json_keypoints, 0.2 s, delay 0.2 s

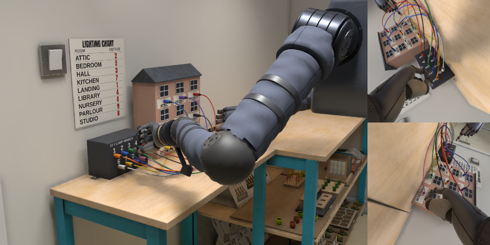R 614 -290 852, 90 -26 -36, 27 96 -1, 0, tips 34 81 94, 28 111 121, 6 40 70, -10 37 65, -23 36 66. L 581 264 892, 87 42 -27, -41 91 11, 0, tips 33 -78 94, 28 -106 124, 5 -40 64, -10 -37 59, -22 -38 55. Base. Camera -183 1057 1199, 57 -79 -21, -81 -58 -1
{"right": {"points": [506.4, -259.1, 895.5, 611.3, -299.3, 852.2, 616.7, -280.1, 852.1], "thumb": [34.2, 81.4, 94.0], "index": [28.5, 110.7, 120.7], "middle": [5.6, 39.5, 70.4], "ring": [-9.9, 36.5, 65.3], "little": [-23.0, 36.2, 66.2]}, "left": {"points": [477.6, 213.9, 925.2, 577.3, 273.3, 893.3, 585.4, 255.2, 891.1], "thumb": [32.7, -78.3, 94.5], "index": [28.2, -106.3, 124.0], "middle": [5.3, -40.3, 64.0], "ring": [-10.1, -37.4, 58.5], "little": [-22.0, -37.6, 54.5]}, "base": [0.0, 0.0, 0.000]}

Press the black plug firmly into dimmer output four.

{"right": {"points": [510.6, -257.9, 892.4, 615.5, -298.2, 849.1, 620.9, -278.9, 848.9], "thumb": [33.1, 78.2, 94.5], "index": [28.5, 109.6, 121.1], "middle": [5.7, 40.4, 64.2], "ring": [-9.5, 37.3, 59.3], "little": [-22.0, 37.6, 55.7]}, "left": {"points": [482.6, 213.8, 923.5, 582.4, 273.3, 891.7, 590.5, 255.1, 889.5], "thumb": [32.7, -78.2, 94.4], "index": [29.1, -110.2, 121.5], "middle": [5.3, -40.4, 64.4], "ring": [-10.1, -37.4, 58.4], "little": [-21.7, -37.6, 54.5]}}
